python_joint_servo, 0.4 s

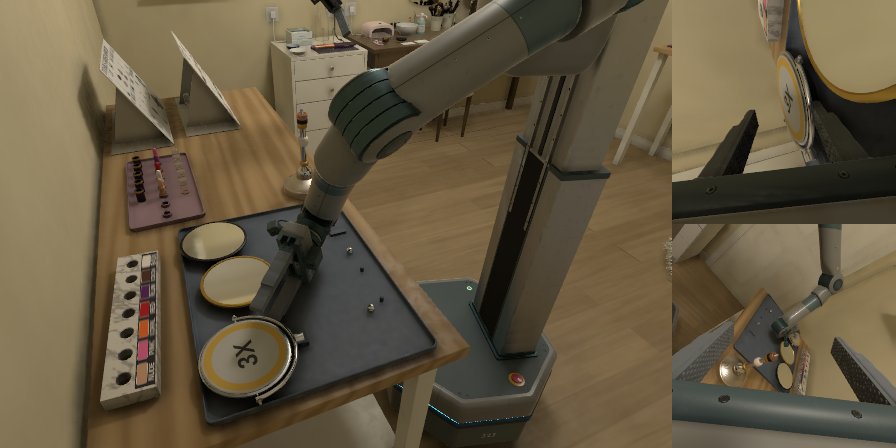R joints 74 86 -83 107 -22 73 -143, 435 -334 408, -10 94 -33, 61 32 72, 128. L joints 70 21 -136 83 -149 105 67, 628 403 54, 46 85 -26, -12 -23 -97, 70. Torso joints 844. Base. Camera 561 920 614, -9 -81 -58, -99 11 0
right.servo_j([1.299, 1.494, -1.449, 1.862, -0.381, 1.274, -2.489])
right.gripper.move(0.128)
left.servo_j([1.220, 0.370, -2.367, 1.446, -2.607, 1.834, 1.175])
left.gripper.move(0.070)
torso.move(0.844)
base.move(0.000, 0.000, 0.000)

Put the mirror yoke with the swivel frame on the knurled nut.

left.servo_j([1.220, 0.370, -2.368, 1.446, -2.607, 1.834, 1.174])
left.gripper.move(0.037)
